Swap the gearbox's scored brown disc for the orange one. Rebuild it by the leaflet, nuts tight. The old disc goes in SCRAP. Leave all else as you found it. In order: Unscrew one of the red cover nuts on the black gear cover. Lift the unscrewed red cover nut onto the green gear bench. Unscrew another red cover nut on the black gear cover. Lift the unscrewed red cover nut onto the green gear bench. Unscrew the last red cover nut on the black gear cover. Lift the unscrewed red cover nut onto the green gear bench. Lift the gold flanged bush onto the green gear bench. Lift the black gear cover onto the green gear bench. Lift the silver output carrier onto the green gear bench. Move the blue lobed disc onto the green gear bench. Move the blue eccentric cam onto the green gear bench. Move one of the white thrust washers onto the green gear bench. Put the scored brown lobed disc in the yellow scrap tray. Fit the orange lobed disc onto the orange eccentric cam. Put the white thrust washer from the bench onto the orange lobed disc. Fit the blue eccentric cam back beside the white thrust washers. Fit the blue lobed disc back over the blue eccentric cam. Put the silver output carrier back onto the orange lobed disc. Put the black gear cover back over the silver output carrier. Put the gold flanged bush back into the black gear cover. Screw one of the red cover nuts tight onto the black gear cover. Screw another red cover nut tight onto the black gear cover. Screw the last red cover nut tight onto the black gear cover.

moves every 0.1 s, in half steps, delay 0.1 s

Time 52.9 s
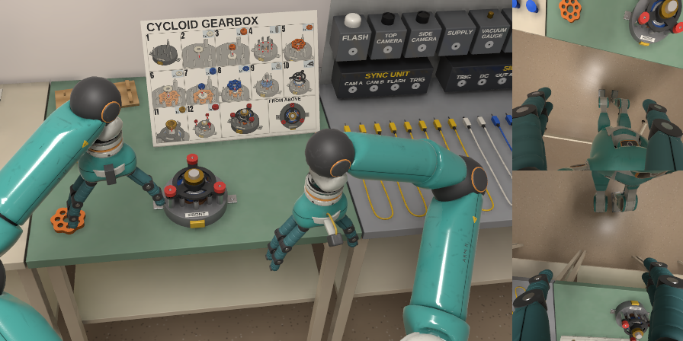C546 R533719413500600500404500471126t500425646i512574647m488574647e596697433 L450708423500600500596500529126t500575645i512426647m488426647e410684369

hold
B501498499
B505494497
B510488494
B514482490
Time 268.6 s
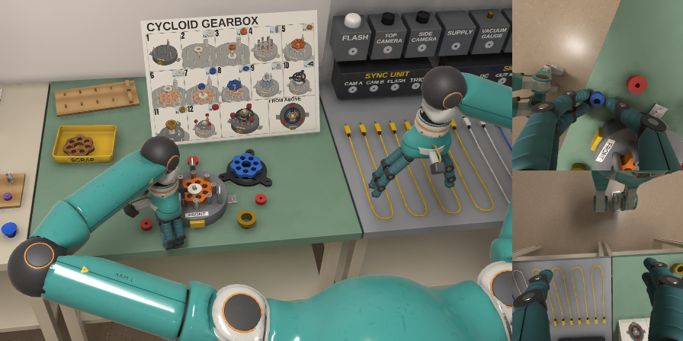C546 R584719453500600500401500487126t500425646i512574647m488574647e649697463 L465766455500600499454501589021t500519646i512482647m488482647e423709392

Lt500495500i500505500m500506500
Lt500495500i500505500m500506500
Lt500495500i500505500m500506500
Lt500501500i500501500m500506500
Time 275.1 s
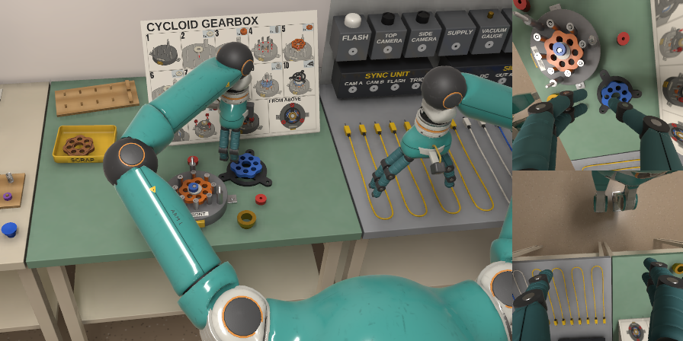C546 R584719453500600500401500487126t500425646i512574647m488574647e649697463 L500744498499600497520503598029t500524645i512477647m488478647e454697439

L536570527500528500500
L516564513502514499500
L506548504502504499500
L500524500
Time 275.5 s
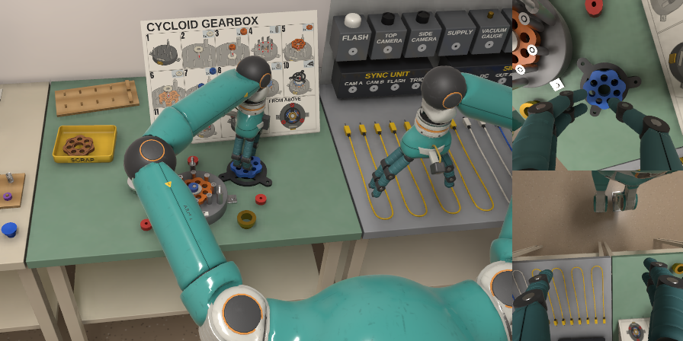C546 R584719453500600500401500487126t500425646i512574647m488574647e649697463 L507757504499600497536503593029t500524645i512477647m488478647e461703447

hold
hold
L500500500
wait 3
L500502500t500508500i500492500m500491500
Lt500517500i500483500m500483500
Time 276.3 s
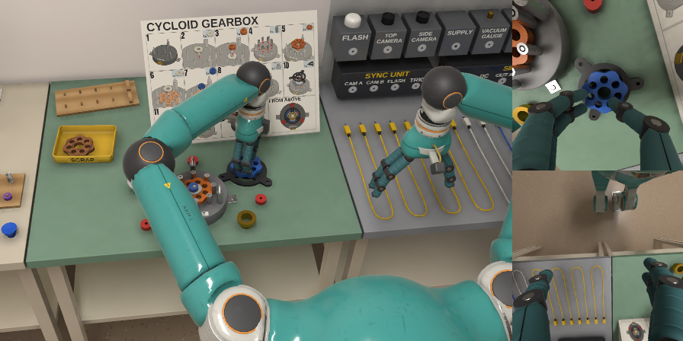C546 R584719453500600500401500487126t500425646i512574647m488574647e649697463 L507759504499600497536503593029t500524645i512477647m488478647e460705447

L500502500t500524500i500476500m500475500
L500502500t500525500i500475500m500475500
L500504500t500517500
L500506500
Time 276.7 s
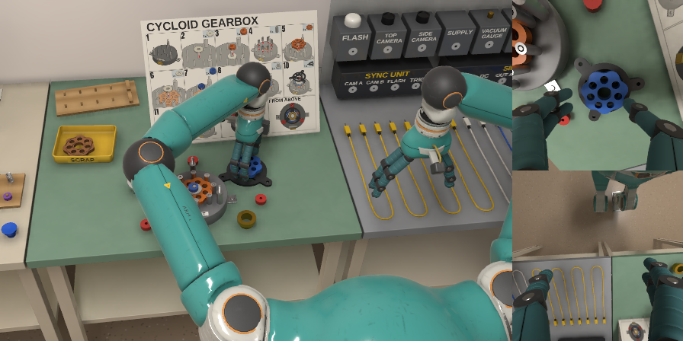C546 R584719453500600500401500487126t500425646i512574647m488574647e649697463 L507760504499600497536503593084t500552646i512450647m488450647e460705447

L497512499
L495518498499500498500
L496520500
L498516501
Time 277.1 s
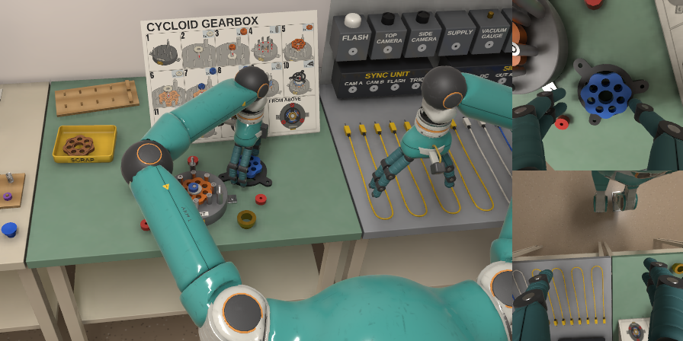C546 R584719453500600500401500487126t500425646i512574647m488574647e649697463 L506763503500600497536503593090t500554646i512447647m488447647e459706447

hold
hold
hold
Lt500496500i500516501
hold
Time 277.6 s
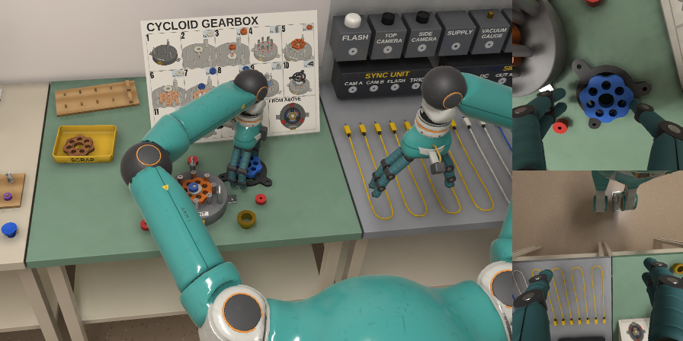C546 R584719453500600500401500487126t500425646i512574647m488574647e649697463 L506764503500600497536503593090t500554646i512447647m488447647e459707447

Li500516500
Li500515499
Li500512499
hold
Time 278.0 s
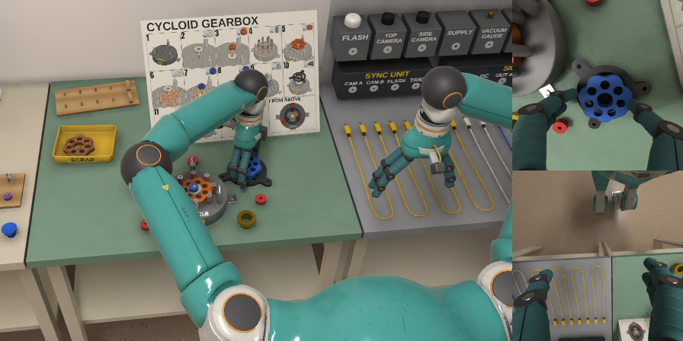C546 R584719453500600500401500487126t500425646i512574647m488574647e649697463 L506764503500600497536503593078t500551646i512466647m488447647e459707447

Li500509499
Lt500497500i500512498
Lt500494500i500514497
Lt500492499i500515496
Lt500489499
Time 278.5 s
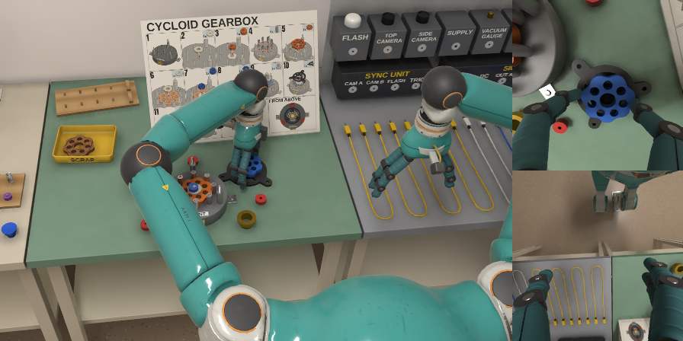C546 R584719453500600500401500487126t500425646i512574647m488574647e649697463 L506764503500600497536503593077t500553645i512471647m488447647e459707447

Lt500488499
hold
L500492500
L500486500
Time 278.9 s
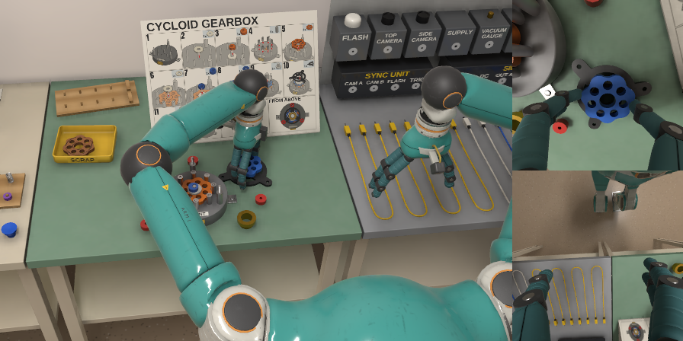C546 R584719453500600500401500487126t500425646i512574647m488574647e649697463 L506764503500600497536503593076t500552644i512471647m488447647e459707447

hold
L500496500
hold
hold
hold
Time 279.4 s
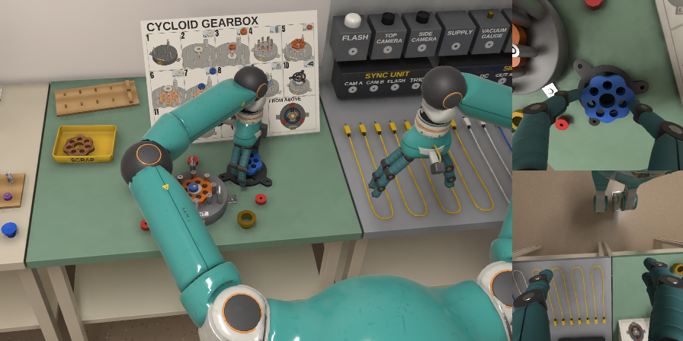C546 R584719453500600500401500487126t500425646i512574647m488574647e649697463 L506762503500600497536503593076t500552644i512471647m488447647e459707447

L500484500
L500464500e507478497
L502448499
L502438499500502500500
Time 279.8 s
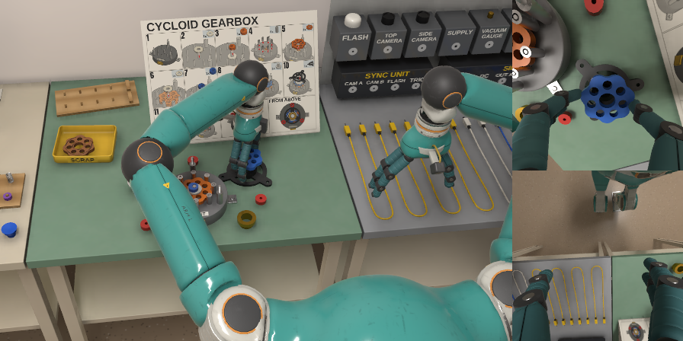C546 R584719453500600500401500487126t500425646i512574647m488574647e649697463 L506757503500600497536503593076t500552644i512471647m488447647e460704446

L495434498498512501500
L488438492498526501500
L471456479500542500500
L450476465500556500500
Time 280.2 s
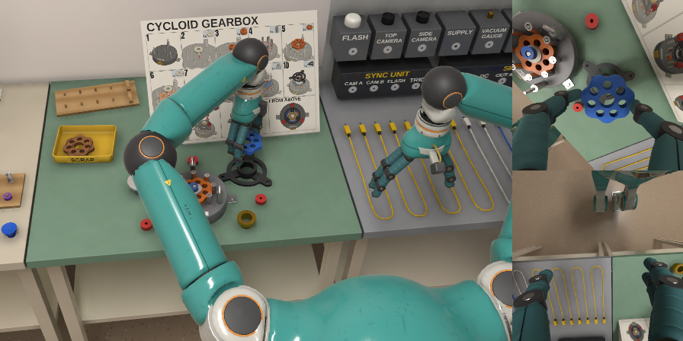C546 R584719453500600500401500487126t500425646i512574647m488574647e649697463 L504743502499600497549503587076t500552644i512471647m488447647e462699445

L439490459500562500500
L439496459500562500500
L439500457500562500500e449502455
L439500457500564500500
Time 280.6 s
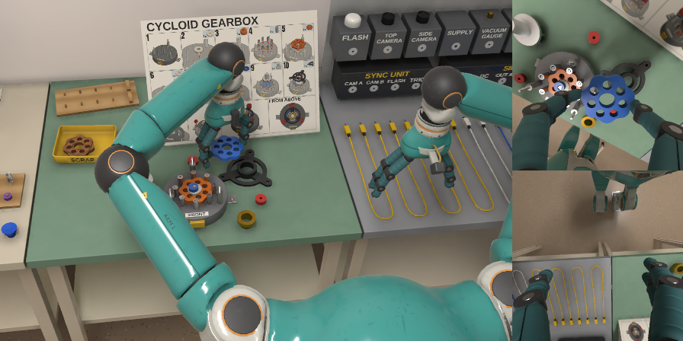C546 R584719453500600500401500487126t500425646i512574647m488574647e649697463 L491741493498600498583503556076t500552644i512471647m488447647e450700437

L439500457500564500500
L439502459498562501500
L445512463498562501500
L456524468500558500500
